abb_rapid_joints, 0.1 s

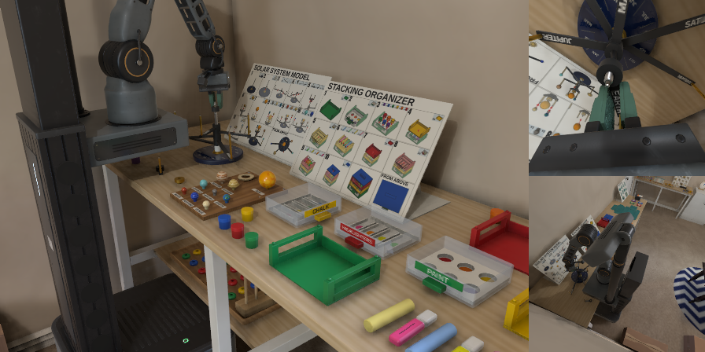R joints -11 15 138 -5 25 145, 365 51 930, 4 -3 -100, -77 64 -5, 12. Torso joints 545. Base. Camera -404 -1303 1285, 54 76 -37, 81 -58 -2
MoveAbsJ [-10.8,15.2,137.7,-5.3,25.3,145.1], vmax, fine, tool0;
g_MoveTo 11.8;
Set_torso [544.6];
Set_base [0.0,0.0,0.0];

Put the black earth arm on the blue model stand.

MoveAbsJ [-10.8,15.7,137.7,-5.4,24.8,145.2], vmax, fine, tool0;
g_MoveTo 0.0;
Set_base [0.2,0.0,0.0];
